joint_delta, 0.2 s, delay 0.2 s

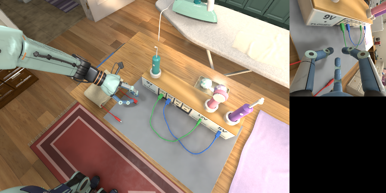R joints -13 56 92 107 -56 24, 581 -61 88, 24 -75 -62, -73 -56 39, 27, tips 0 -21 146, 18 10 146, -19 11 146. Torso joints 322. Base. Camera 364 -270 661, 37 25 -89, 51 -86 -3

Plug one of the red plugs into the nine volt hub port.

R489559383614422467501t500500500i499499500m500500500
